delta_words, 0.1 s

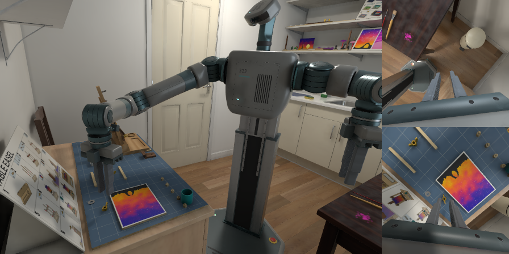R -267 436 616, 1 100 1, 93 -1 -37, 25. L 476 307 546, 0 100 0, -27 0 -96, 30. Base. Camera 1324, 2 31 95, 100 -5 0

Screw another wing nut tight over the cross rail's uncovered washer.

R left 5 down 10 near 7 tipnear 1 tipleft 1 L right 0 B500500500
